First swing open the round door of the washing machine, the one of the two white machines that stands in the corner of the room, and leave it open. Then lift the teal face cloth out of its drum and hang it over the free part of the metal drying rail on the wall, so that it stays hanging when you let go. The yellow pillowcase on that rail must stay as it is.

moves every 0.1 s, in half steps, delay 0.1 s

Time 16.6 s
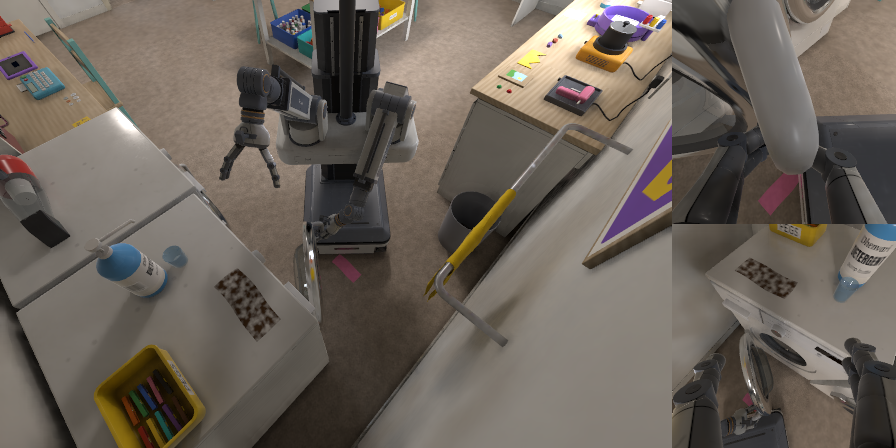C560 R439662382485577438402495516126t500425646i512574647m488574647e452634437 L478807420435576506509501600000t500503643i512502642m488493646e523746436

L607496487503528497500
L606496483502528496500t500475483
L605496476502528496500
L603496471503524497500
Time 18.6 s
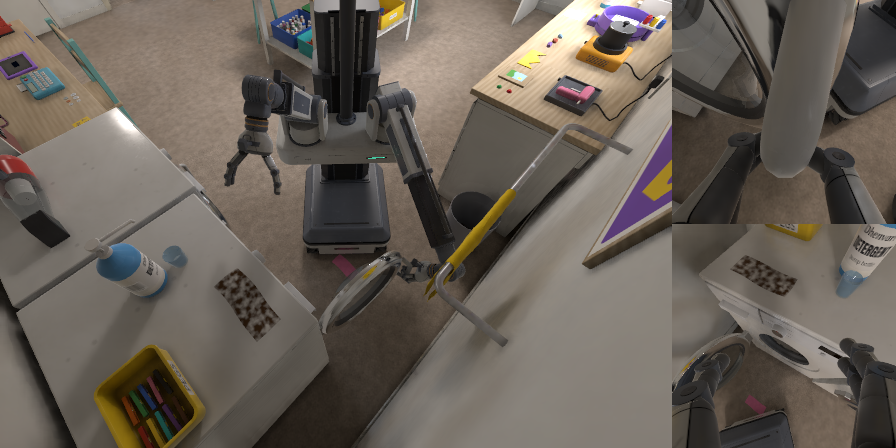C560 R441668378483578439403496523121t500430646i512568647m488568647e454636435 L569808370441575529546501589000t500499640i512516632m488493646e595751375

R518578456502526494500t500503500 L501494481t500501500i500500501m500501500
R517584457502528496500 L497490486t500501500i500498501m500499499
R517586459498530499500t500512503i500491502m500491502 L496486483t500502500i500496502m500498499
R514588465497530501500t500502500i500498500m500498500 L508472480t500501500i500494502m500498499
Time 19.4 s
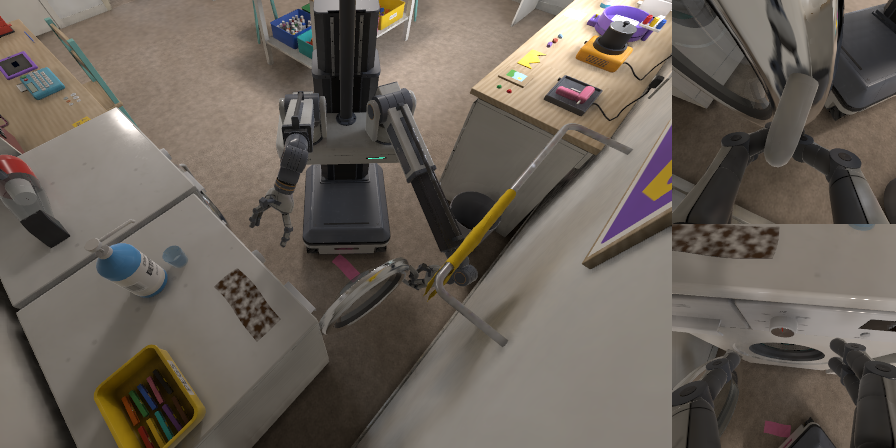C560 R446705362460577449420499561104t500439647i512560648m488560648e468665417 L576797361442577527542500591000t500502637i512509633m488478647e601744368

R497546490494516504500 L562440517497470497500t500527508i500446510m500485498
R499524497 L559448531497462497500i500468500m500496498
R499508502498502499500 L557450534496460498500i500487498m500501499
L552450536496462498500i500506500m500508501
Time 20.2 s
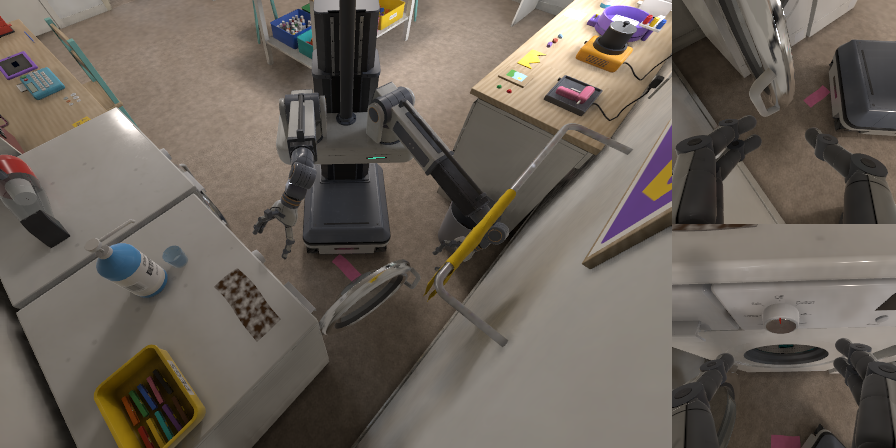C560 R446715360454574451427500568112t500435646i512564647m488564647e472675414 L599776372439579492493504600049t500532646i512464647m488468647e621723394

L543452542496462500500i500503499
L541452543497462501500
L539452542497462503500
L536454543495462502500
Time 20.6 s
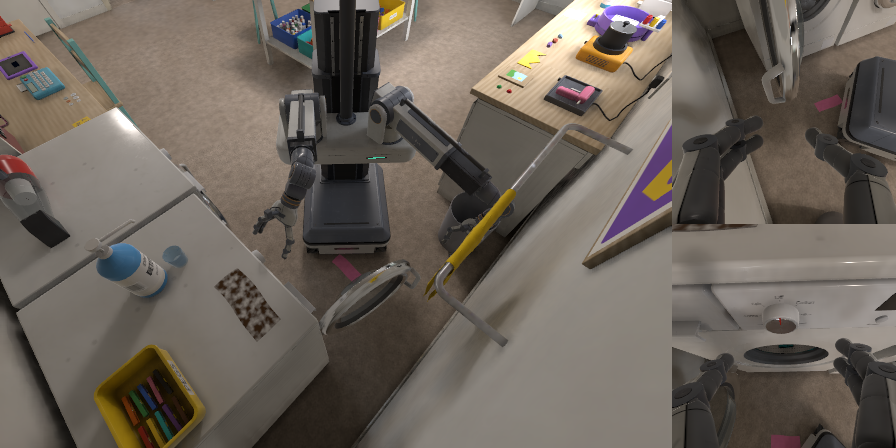C560 R446715360454574451427500568112t500435646i512564647m488564647e472675414 L608765380443578473464507593046t500532646i512469646m488469647e625715413

L536454545495462502500
L533454546495464502500
L532454548496464505500
L530454549496462505500
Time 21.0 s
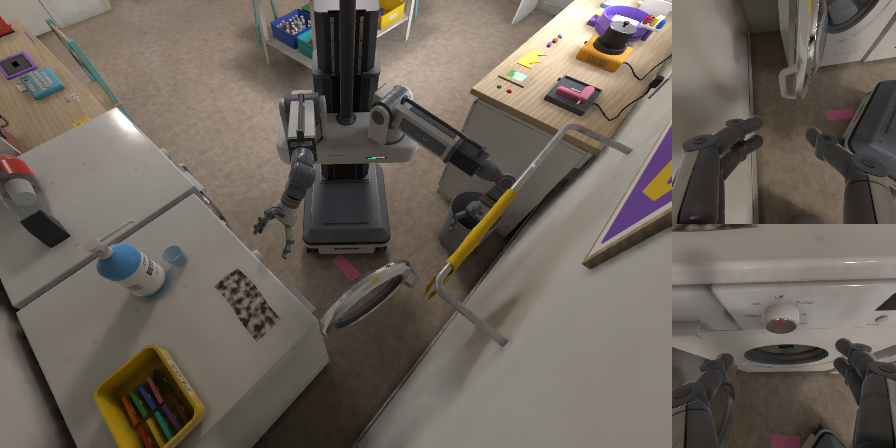C560 R446715360454574451427500568112t500435646i512564647m488564647e472675414 L616756390452575455440509579046t500532646i512469646m488469647e626708431

L528456548494462504500
L522462541494468504500
L517470533497476503500
L511480522497484501500
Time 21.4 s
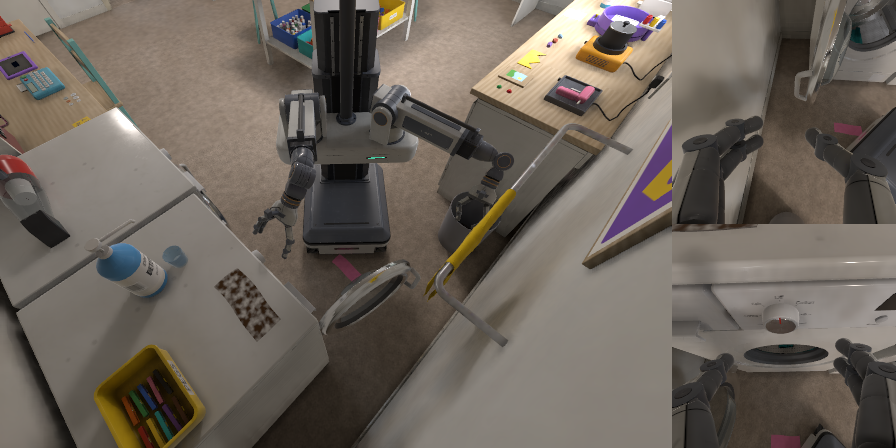C560 R446715360454574451427500568112t500435646i512564647m488564647e472675414 L622747399462572441421509561046t500532646i512469646m488469647e624702447

L504490510
hold
hold
hold
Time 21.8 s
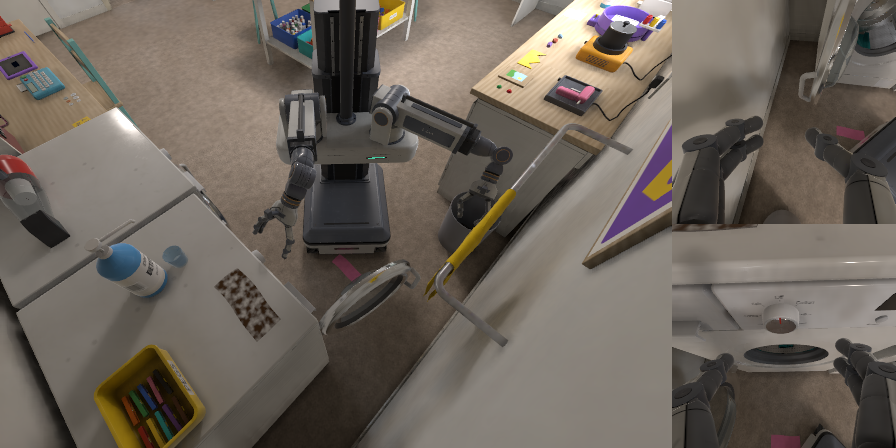C560 R446715360454574451427500568112t500435646i512564647m488564647e472675414 L623746401465571439418509557046t500532646i512469646m488469647e623700451

hold
L498498499
R497500501 L496498500
hold
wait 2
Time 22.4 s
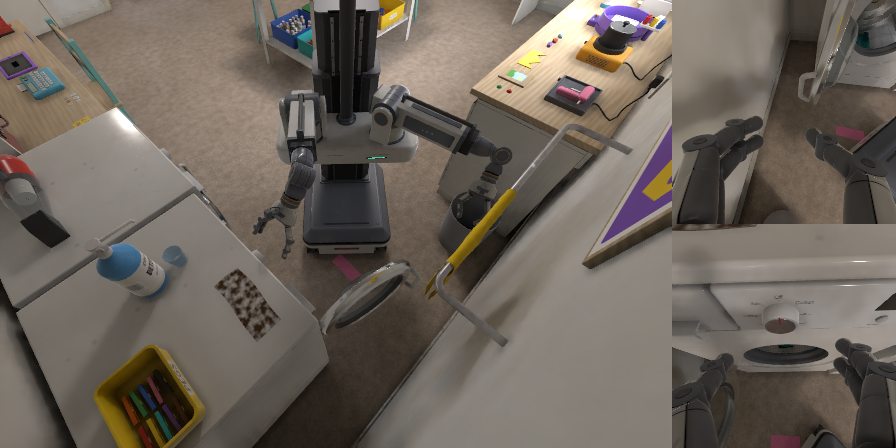C560 R446715360454574451427500568112t500435646i512564647m488564647e471675414 L623746401465571439419509557046t500532646i512469646m488469647e622700451

L500500500
R500504500 L500504500
R500512500e501512498 L500510500e500514500
R499518502e501522498 L499518502e499522502
R499524502e500528500 L499526502e499528502
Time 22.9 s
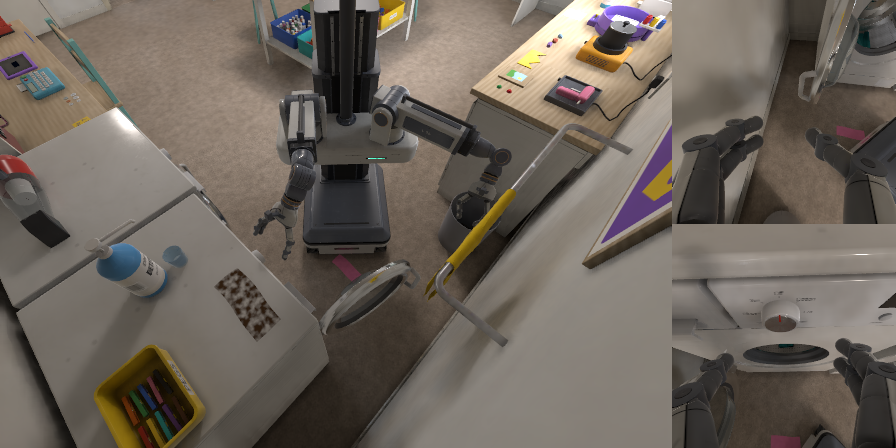C560 R446717360454574451427500568112t500435646i512564647m488564647e471676414 L623748401465571439419509557046t500532646i512469646m488469647e622702451

R497530501e501534498 L500530500e500534500
R498538499e501540498 L498536499e500540500
R500546500e501546498 L498544499e500546500
R500550500e502548501 L499550502e500550500
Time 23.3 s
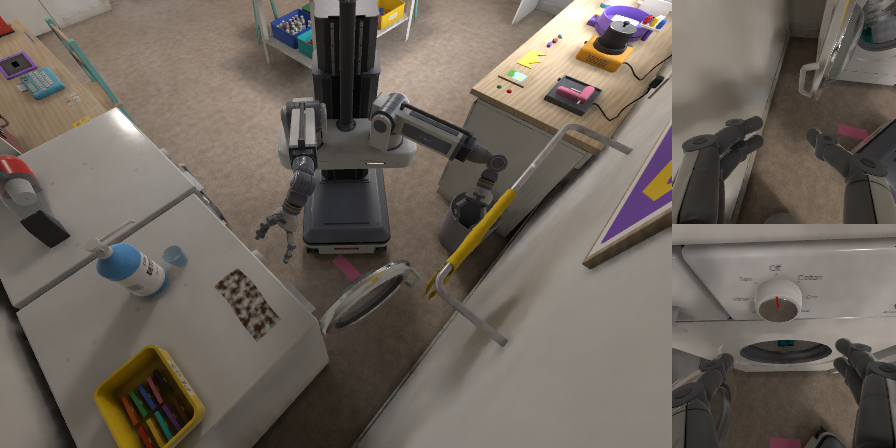C560 R445725360454574451427500568112t500435646i512564647m488564647e471684414 L623756401465571439419509557046t500532646i512469646m488469647e622709451

R499550502e500550500 L499550502e502550501
R499546502e500546500 L500544500e500546500
R499534502e500536500 L500532500e500536500
R500532500e501534498 L500532500e500536500
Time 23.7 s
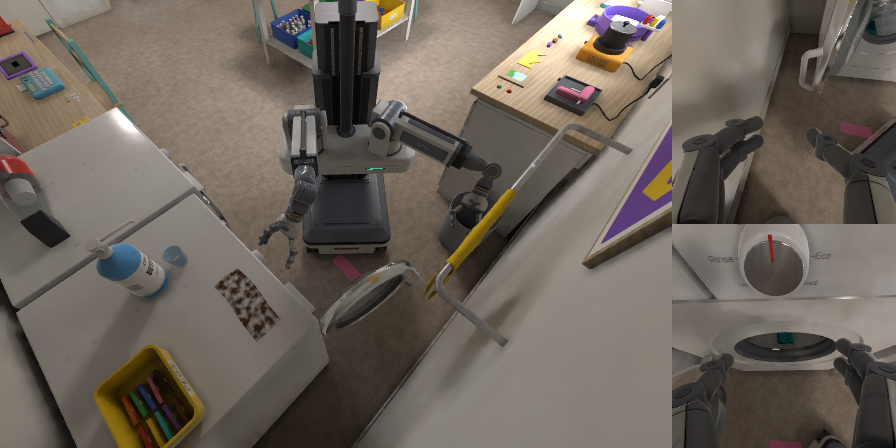C560 R446736360454574451427500568112t500435646i512564647m488564647e471694414 L623767401465571439419509557046t500532646i512469646m488469647e622720451

R500532500e501536498 L499534502e499538502
R500540500e501542498 L499540502e500544500
R499544502e500546500 L500542500e500546500
R499544502e500546500 L500542500e500546500
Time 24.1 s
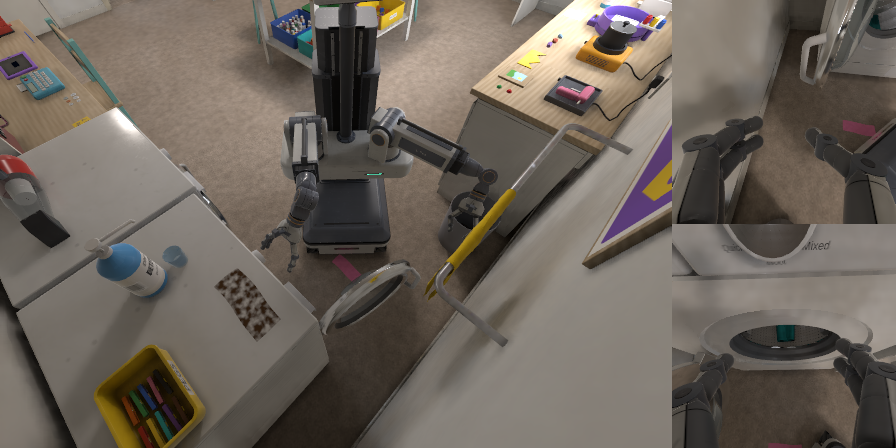C560 R446744360454574451427500568112t500435646i512564647m488564647e471703414 L623775401465571439419509557046t500532646i512469646m488469647e622728451

R497542501e500544500 L500542500e500546500
R498542499e501544498 L499544502e500546500
R500540500e501542498 L499540502e500544500
R500542500e502544501 L500540500e500544500
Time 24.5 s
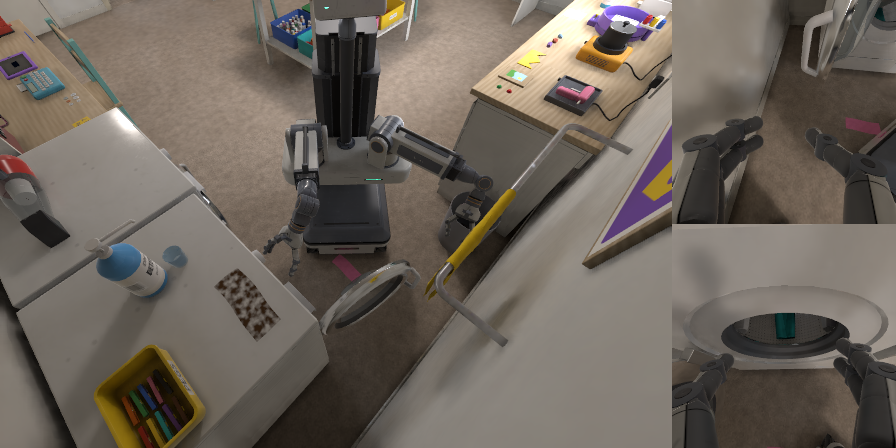C560 R445754360454574451427500568112t500435646i512564647m488564647e471712414 L623785401465571439419509557046t500532646i512469646m488469647e622738451

R499544502e500546500 L500544500e500546500
R499542502e500544500 L500542500e500544500
R499538502e500540500 L500538500e500540500
R500534500e501536498 L500532500e500536500
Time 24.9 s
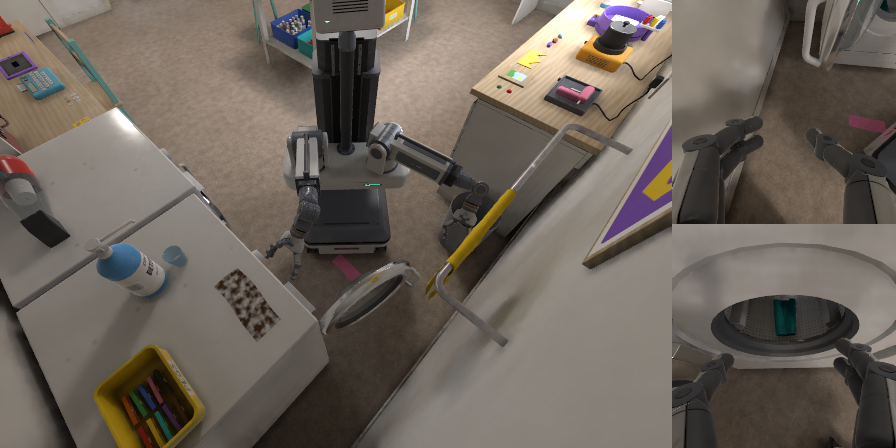C560 R446763360454574451427500568112t500435646i512564647m488564647e471722414 L623794401465571439419509557046t500532646i512469646m488469647e622747451

R500538500e501540498 L499536502e499540502
R500540500e501542498 L499540502e499542502
R499538502e500540500 L500538500e500540500
R499536502e500538500 L498534499e500538500
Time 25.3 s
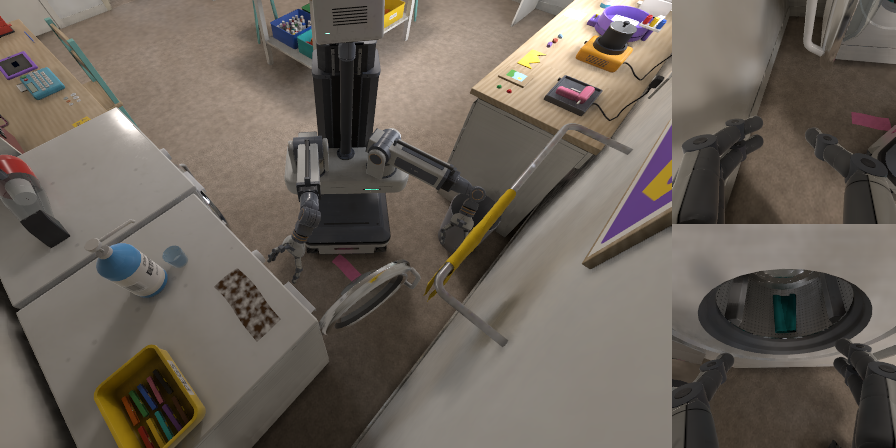C560 R446772360454574451427500568112t500435646i512564647m488564647e471731414 L623803401465571439419509557046t500532646i512469646m488469647e622756451

R500538500e501542498 L498538499e500542500
R500540500e501542498 L499542502e500544500
R500538500e501540498 L500538500e500540500
R499534502e501536498 L500534500e502538501
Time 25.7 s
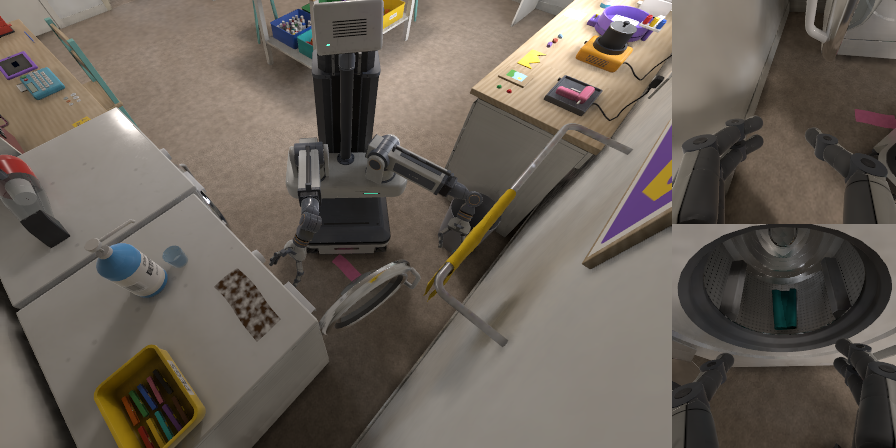C560 R446781360454574451427500568112t500435646i512564647m488564647e471739414 L623812401465571439419509557046t500532646i512469646m488469647e622765451

R499532502e501536498 L500532500e500536500
R498534499e501538498 L499534502e499538502
R498542499e501544498 L499540502e499544502
R500546500e501546498 L500544500e500546500
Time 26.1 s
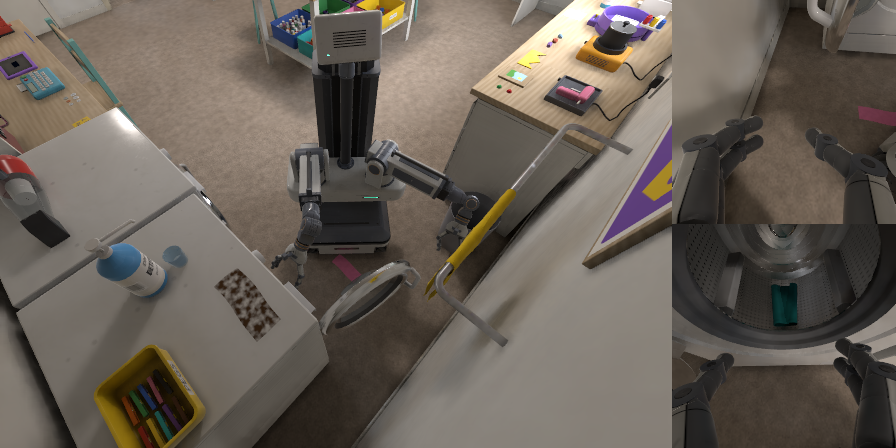C560 R445789360454574451427500568112t500435646i512564647m488564647e471747414 L623820401465571439419509557046t500532646i512469646m488469647e622773451

R500536500e502538501 L500536500e500538500
R500536500e500538500 L500536500e500540500
R499542502e500544500 L500540500e500544500
R499542502e500544500 L500540500e500544500
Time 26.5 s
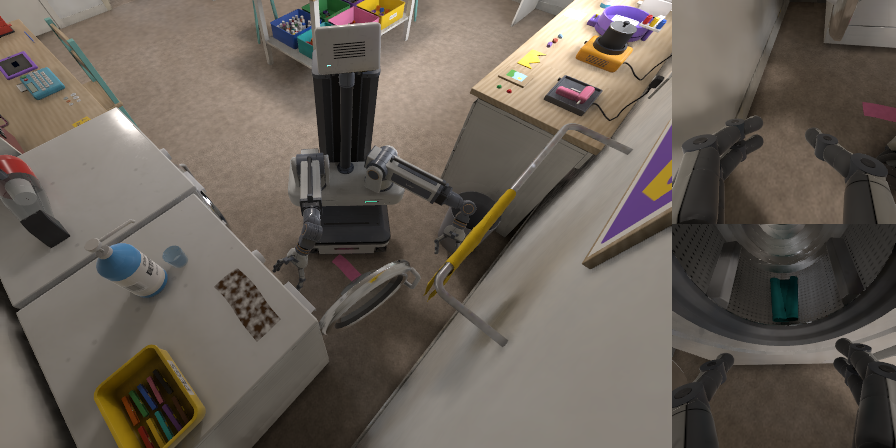C560 R446798360454574451427500568112t500435646i512564647m488564647e471756414 L623829401465571439419509557046t500532646i512469646m488469647e622782451

R500534500e501538498 L500534500e499540502
R500528500e501532498 L500528500e499534502
R500522500e501526498 L499522502e499526502
R499516502 L499516502
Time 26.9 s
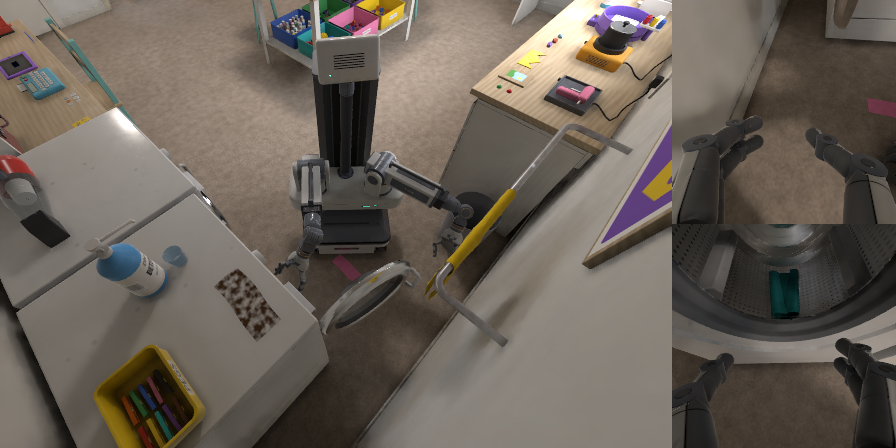C560 R446805360454574451427500568112t500435646i512564647m488564647e471765414 L623836401465571439419509557046t500532646i512469646m488469647e622790451

R499508502e500510500 L500508500e500510500
hold
hold
hold
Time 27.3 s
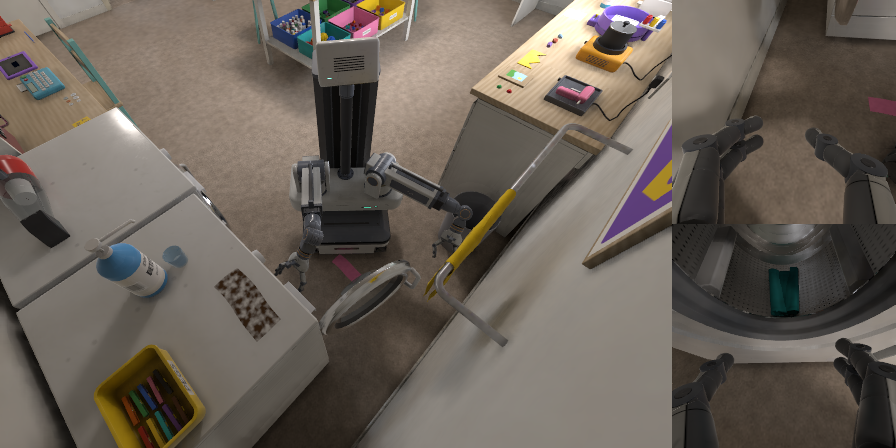C560 R445807360454574451427500568112t500435646i512564647m488564647e471767414 L623838401465571439419509557046t500532646i512469646m488469647e622792451

hold
R489506489t500503500
R477512478502496501500t500508501i500496501m500496501
R458522461504494502500t500503500i500499500m500499500
R442528446504492502500t500506501i500495501m500495501
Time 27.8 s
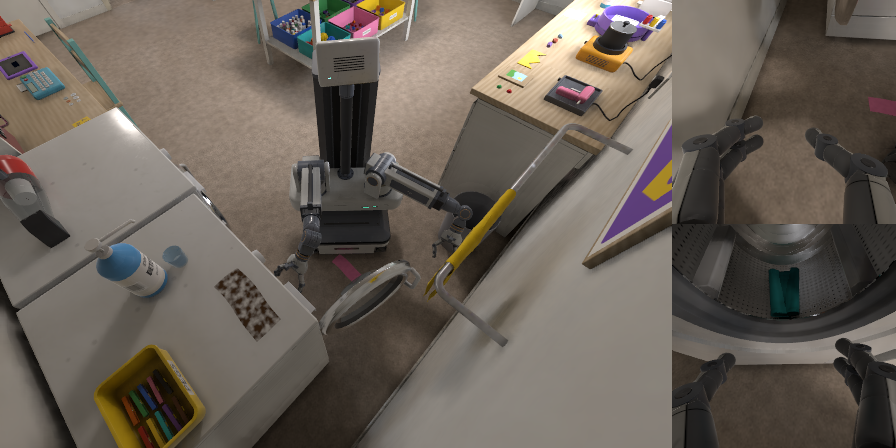C560 R443808357455574451426499567108t500438646i512563647m488563647e469768412 L623838401465571439419509557046t500532646i512469646m488469647e622792451

R435534437504490502500t500511501i500492501m500492501
R432536433502488501500t500512501i500491501m500491501
R430538433502488501500t500492499i500503499m500503499
R430538434504488502500
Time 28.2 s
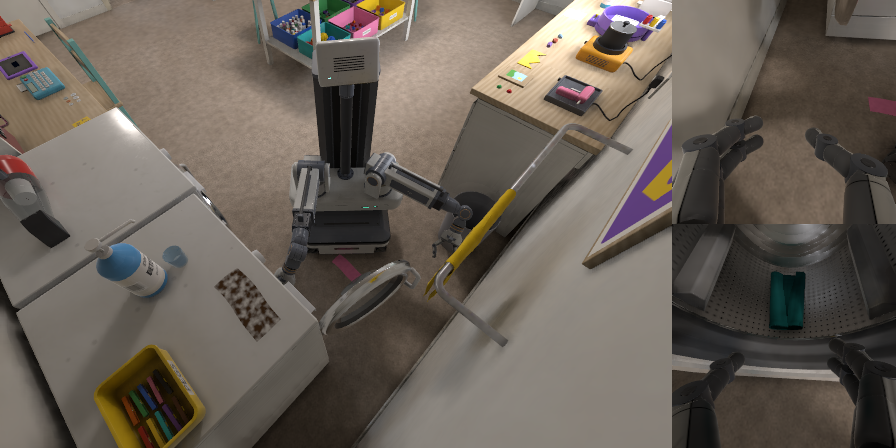C560 R430816344457575450422497562089t500449647i512556648m488556648e458773400 L623838401465571439419509557046t500532646i512469646m488469647e622792451

R430536434503488503500
R431538435501490503500i500503499m500503499
R441544443502492501500
R452550452502494501500
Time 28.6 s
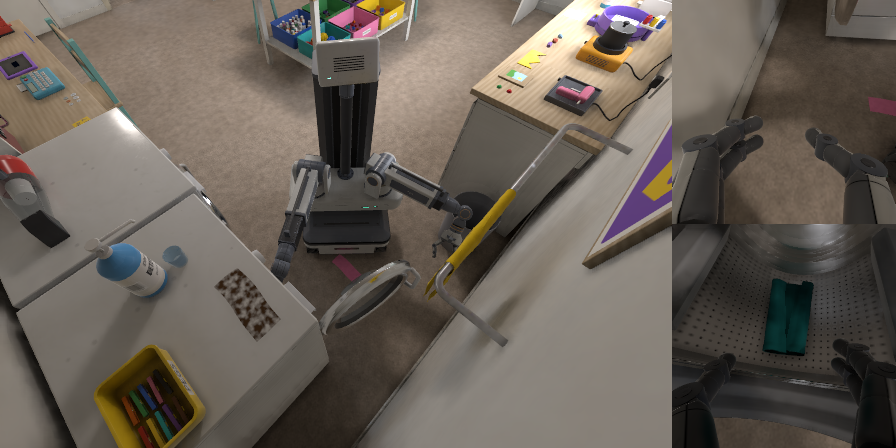C560 R415824330460576449417494555107t500437646i512561647m488561647e444779386 L623838401465571439419509557046t500532646i512469646m488469647e622792451

R468560463
R477566471500498500500
R483566478
R484562481
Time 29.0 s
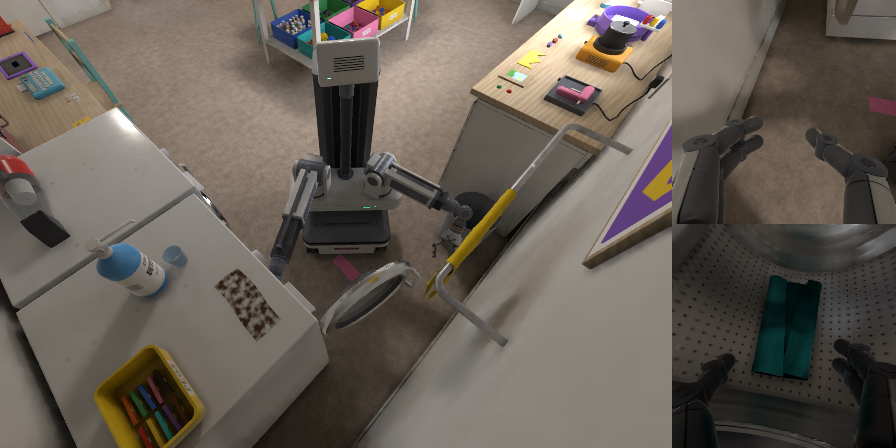C560 R407837321462577448415493553108t500437646i512562647m488562647e436790377 L623838401465571439419509557046t500532646i512469646m488469647e622793451

R488554487
R493542491
R497528497
R498516499
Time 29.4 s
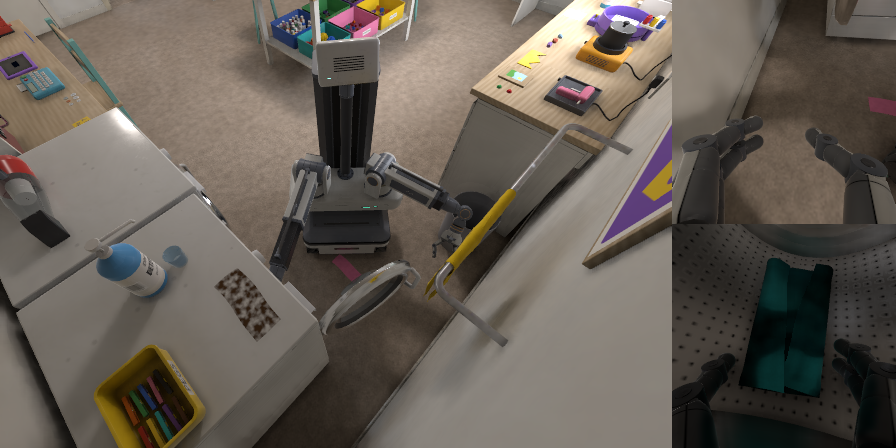C560 R404850318462577448415493553108t500437646i512562647m488562647e434800374 L623838401465571439419509557046t500532646i512469646m488469647e622792451

hold
R500500500
hold
hold
hold
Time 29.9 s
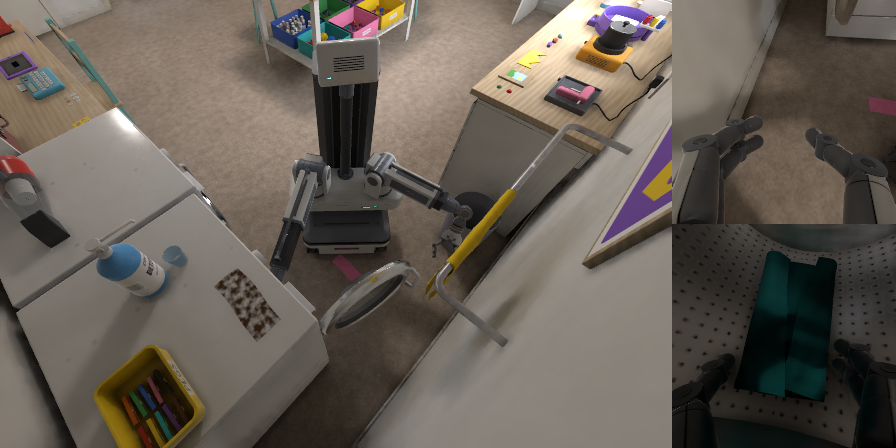C560 R404852317462577448415493553108t500437646i512562647m488562647e434802373 L623838401465571439419509557046t500532646i512469646m488469647e622793451

R500498500
R500502500
R500508500499500502500t500505500i500496500m500496500
R500508500t500513500i500488500m500488500
R500504500i500488500m500488500
R499502502i500488500m500488500
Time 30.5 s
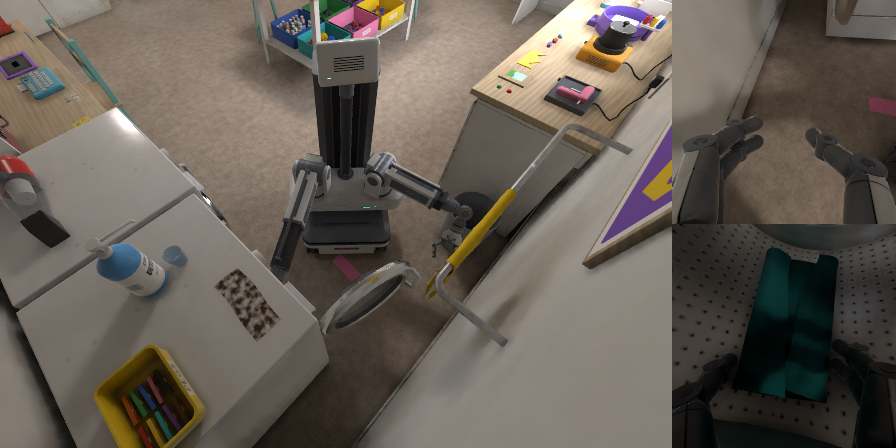C560 R404854317461576448415493553098t500442646i512557647m488557647e434803373 L623838401465571439419509557046t500532646i512469646m488469647e622793451

R499502502t500504500i500488500m500488500
R500504500t500504500i500488500m500488500
R500506500t500506500i500488500m500488500
R499508502t500509500i500488500m500488500
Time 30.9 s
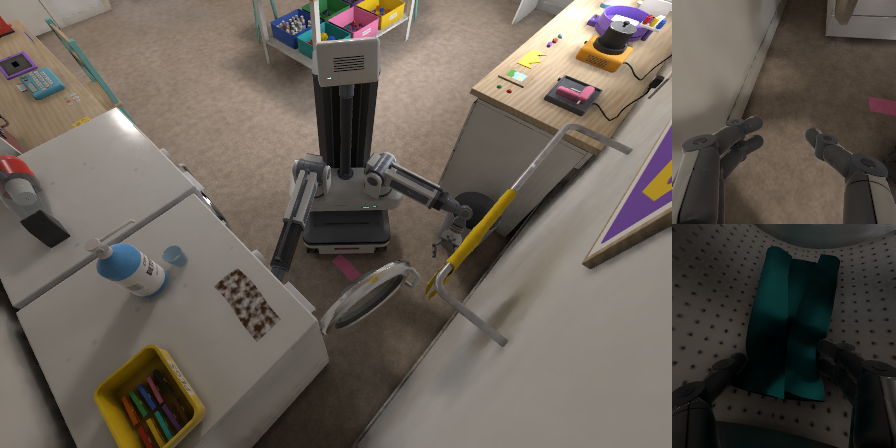C560 R404854317461576448415493553075t500450646i512542647m488542647e434804374 L623838401465571439419509557046t500532646i512469646m488469647e622793451

R499506502500500500500t500510500i500488500m500488500
Rt500510500i500488500m500488500
Rt500512500i500488500m500488500
R500508500t500512500i500488500m500487500
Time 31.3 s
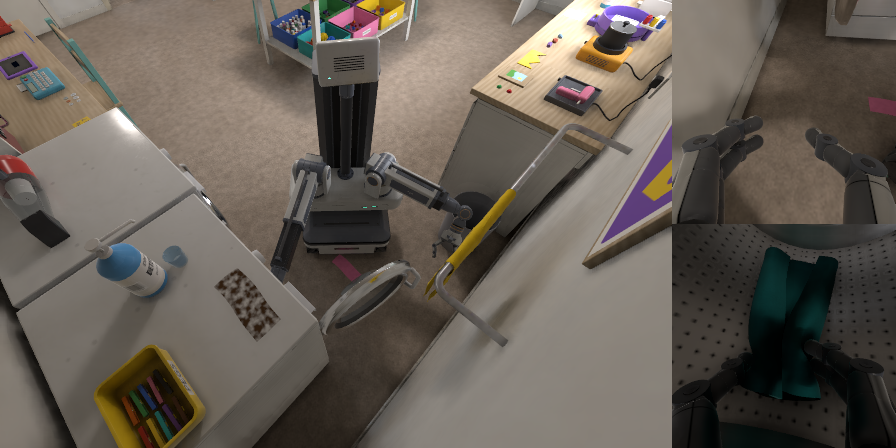C560 R404854317461576447415493552055t500459646i512528647m488534647e434804374 L623838401465571439419509557046t500532646i512469646m488469647e622793451

Rt500512500i500489500m500487500
Rt500512500i500494500m500487500
R501506503t500506500i500494500m500493499
Rt500506500i500494500m500492499
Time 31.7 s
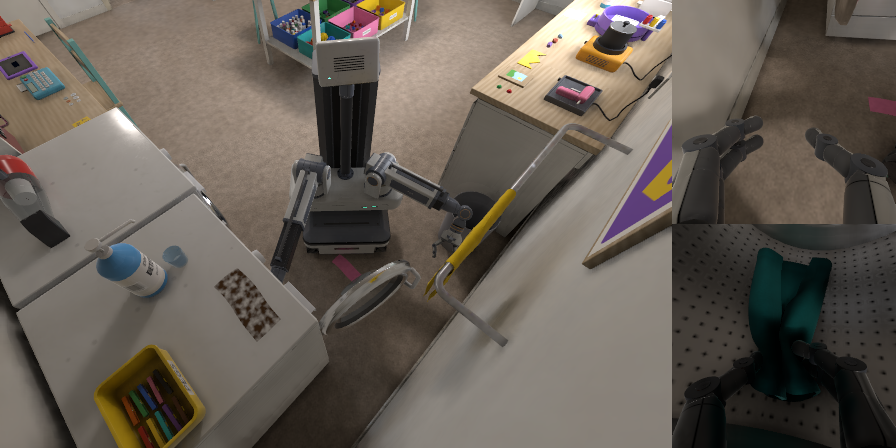C560 R404854317461576447415493552030t500473646i512516647m488525648e434804374 L623838401465571439419509557046t500532646i512469646m488469647e622793451

R499504502501500498500t500506500i500494500m500493500
R500504500i500494500m500494500
Rt500506499i500493499m500493499
Rt500507499i500493499m500493499
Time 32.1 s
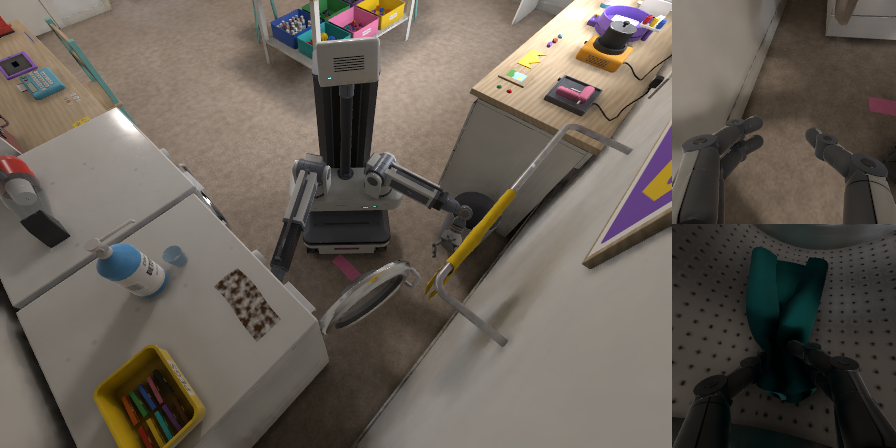C560 R404854317461576447415493552019t500479646i512511647m488519647e434804374 L623838401465571439419509557046t500532646i512469646m488469647e622793451

Ri500493499m500493499
R501502503t500507499i500493499
Rt500501499i500493499m500494499
Ri500498499m500494500
Rm500494500
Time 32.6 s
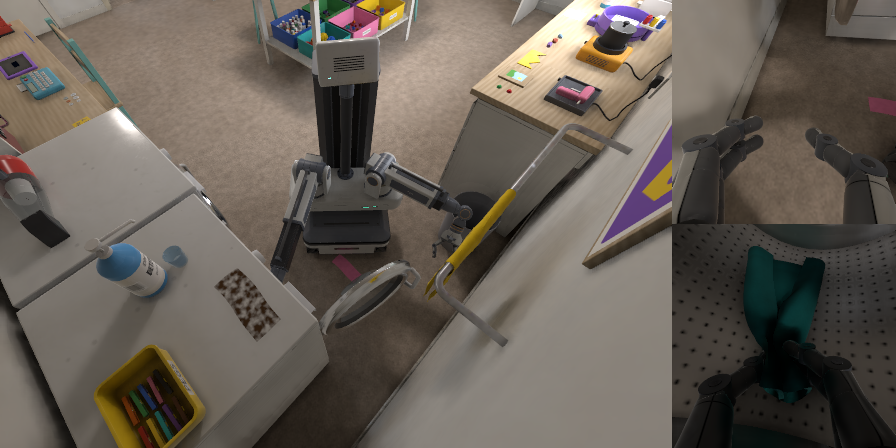C560 R404854317461576447415493552013t500481647i512506648m488515647e434804374 L623838401465571439419509557046t500532646i512469646m488469647e622793451

Rm500493499
Ri500498499m500492499
Rm500492499
R502496501m500492499
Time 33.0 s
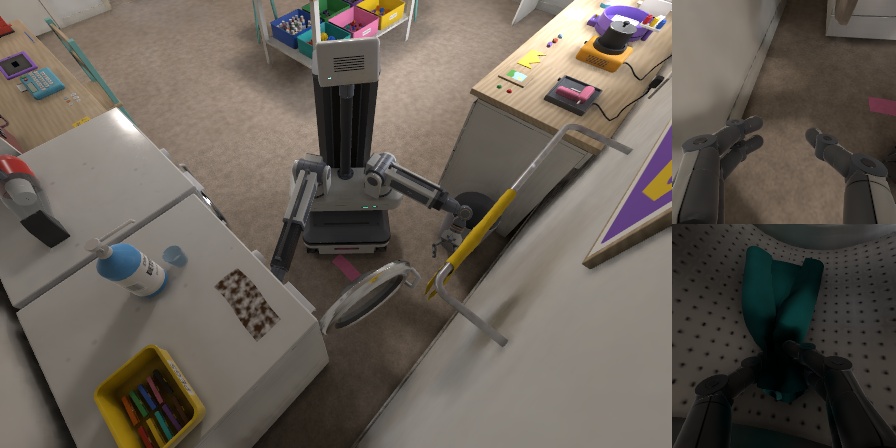C560 R404854317461576447415493552013t500479646i512506648m488511648e434804374 L623838401465571439419509557046t500532646i512469646m488469647e622793451

R501484503m500491498
R503464503t500503499m500491498
R504446506t500515495i500489495m500488494
R511432511495504502500t500527487i500479489m500480488
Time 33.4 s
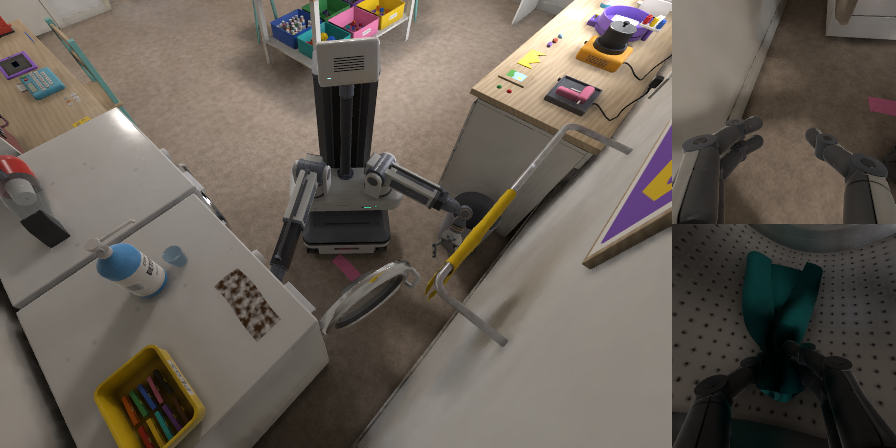C560 R404851318462576448415493552012t500478646i512506648m488507648e434801374 L623838401465571439419509557046t500532646i512469646m488469647e622793451

R517422516490510504500t500536480i500474484m500473483
R524414521482516506500t500534481i500475485
R531406525477518508500m500474485
R535406531477518510500t500532482
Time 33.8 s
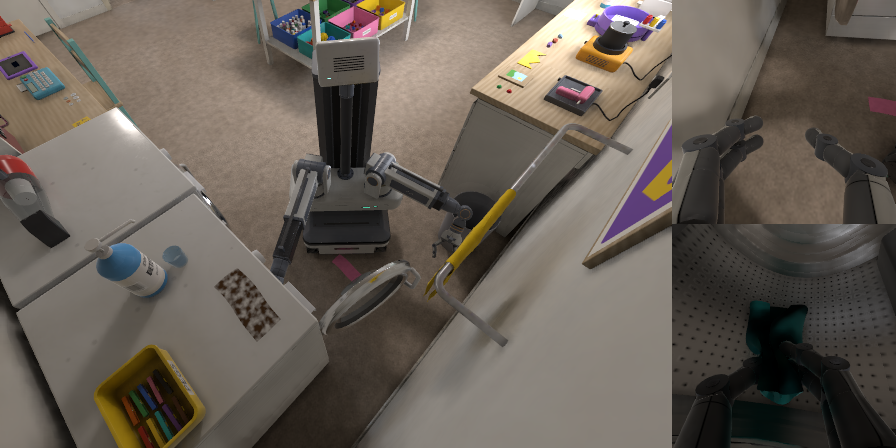C560 R408835321456571445419495558005t500482645i512503646m488505647e440790379 L623838401465571439419509557046t500532646i512469646m488469647e622792451

R539408536477516510500
R546414540478512511500
R554422548483508510500
R559430552487504510500
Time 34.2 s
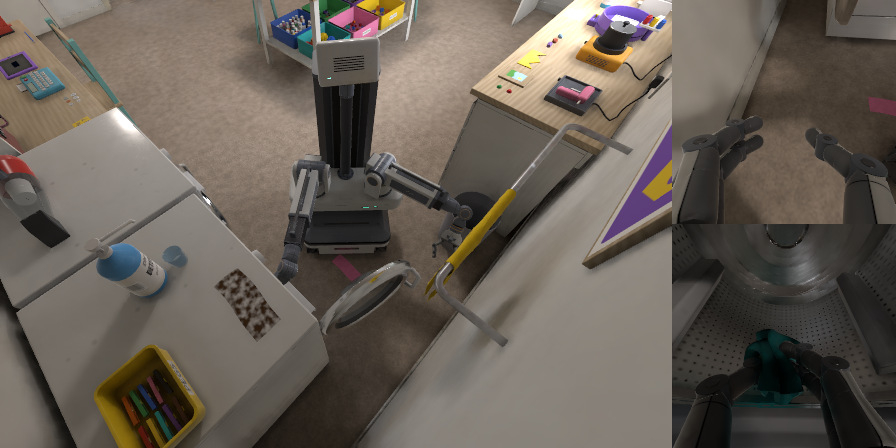C560 R416815329445558440426500567005t500482645i512503646m488505647e453781391 L623838401465571439419509557046t500532646i512469646m488469647e622793451

R562434555490500509500
R566442560497500503500
R569452563503500497500
R571458564507502492500
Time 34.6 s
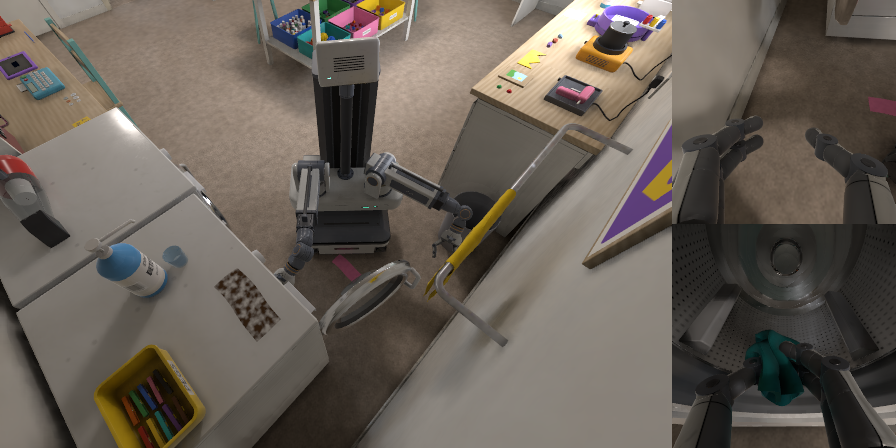C560 R430801341442551437427500568004t500482645i512503646m488505647e465773404 L623838401465571439419509557046t500532646i512469646m488469647e622793451

R573462564511502489500
R574460563513500488500
R573454560513500488500
R569450554513500488500
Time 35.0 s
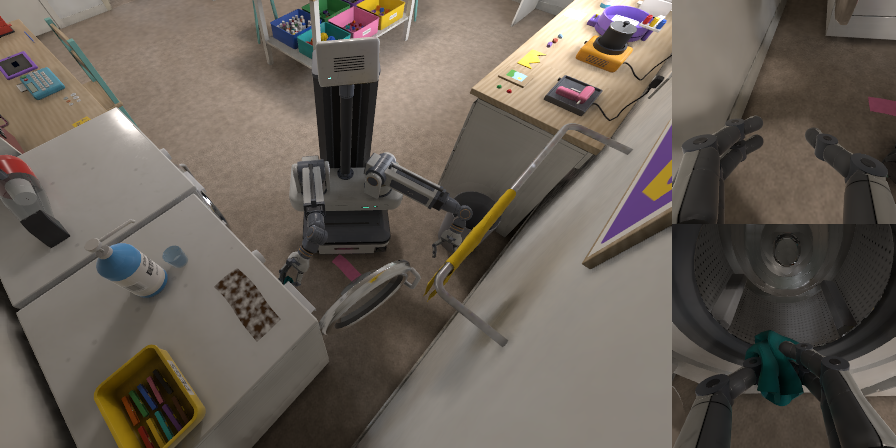C560 R446793355445559441427500568004t500482645i512503646m488505647e476763415 L623838401465571439419509557046t500532646i512469646m488469647e622793451

R563450547512500487500
R547458534510500491500
R530472521507500494500
R514486508
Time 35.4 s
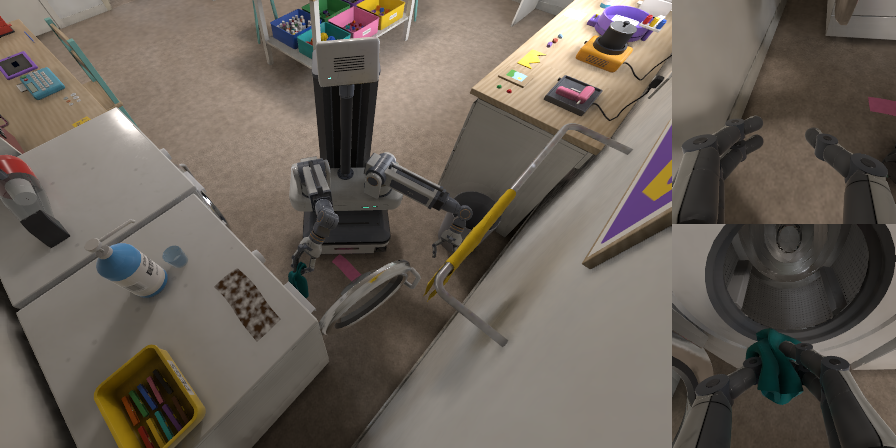C560 R459783365450567446427500568005t500482645i512503646m488505647e484752421 L623838401465571439419509557046t500532646i512469646m488469647e622793451

hold
hold
hold
hold
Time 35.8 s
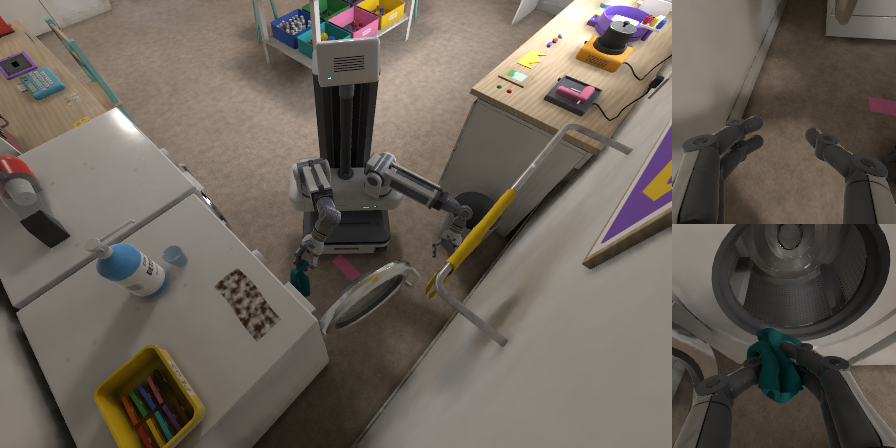C560 R461781366451568446427500568005t500482645i512503646m488505647e485750421 L623838401465571439419509557046t500532646i512469646m488469647e622793451

hold
hold
hold
hold
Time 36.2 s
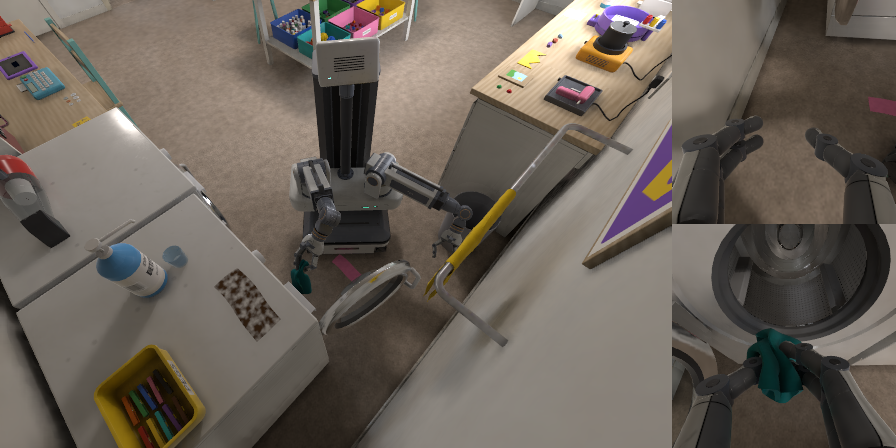C560 R461781366451569447427500568005t500482645i512503646m488505647e485750421 L623838401465571439419509557046t500532646i512469646m488469647e622793451

R500496500 L500496500
R500490500 L500490500
R499482502e501484498 L499482502e499486502
R499476502 L499476502
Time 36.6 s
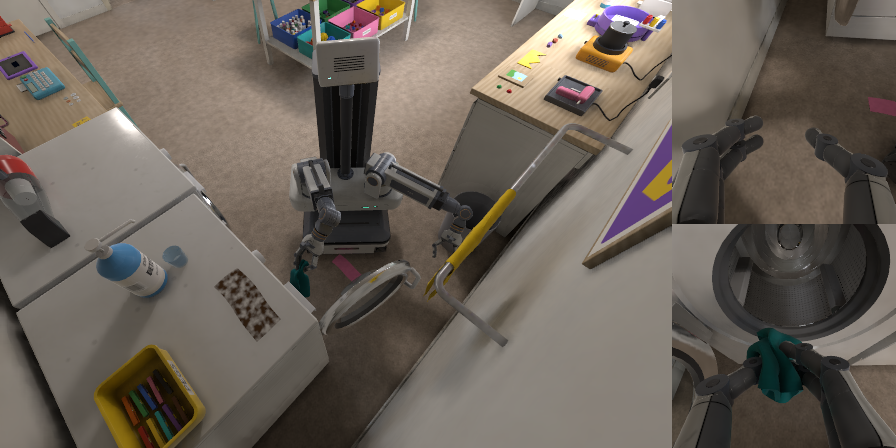C560 R461781366451569447427500568005t500482645i512503646m488505647e485750421 L623837401465571439419509557046t500532646i512469646m488469647e622792451

R500472500e501472498 L500470500e500474500
R500466500e501468498 L498466499e500468500
R500456500e501458498 L498456499e500460500
R499454502e501456498 L500454500e500458500
